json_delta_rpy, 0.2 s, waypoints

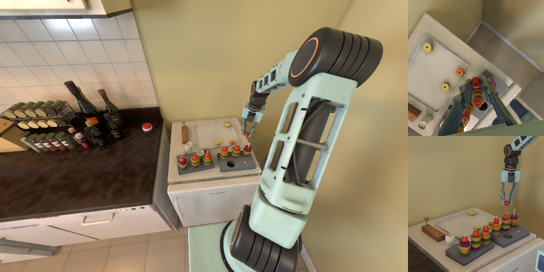R 534 -190 165, 7 -4 -100, -61 -79 -1, 27. Base. Camera 0 125 718, 69 -8 -72, -12 -99 0

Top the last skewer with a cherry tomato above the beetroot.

{"arm": {"position": {"x": -27.0, "y": -6.8, "z": 13.9}, "rotation": {"roll": 0.1, "pitch": 0.8, "yaw": -0.2}, "grip": 0.17}, "base": {"forward": -0.2, "left": -0.3, "turn_left": 0.0}}
